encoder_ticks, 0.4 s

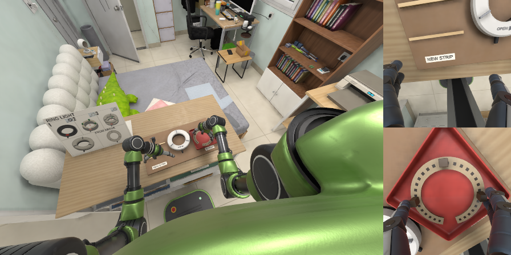R joints 14 0 94 36 -75 113, 503 -268 844, 3 -2 -100, -66 -75 0, 126, tips 0 -77 145, 12 75 146, -12 74 146. L joints -14 -3 112 42 -103 103, 412 67 930, 0 -1 -100, -21 -98 1, 126, tips 0 85 140, 12 -84 141, -12 -84 141. Torso joints 713. Base. Camera 97 -25 1705, 49 -18 -85, -35 -94 0
2212,2047,3121,2453,1194,3329,126,0,-77,145,12,75,146,-12,74,146,1894,2015,3319,2522,873,3225,126,0,85,140,12,-84,141,-12,-84,141,713,0,0,2048

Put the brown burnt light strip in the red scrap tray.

2213,2047,3121,2453,1194,3329,126,0,-81,142,12,79,144,-12,78,145,1894,2015,3317,2521,874,3224,126,0,85,140,12,-84,141,-12,-84,140,713,0,0,2048
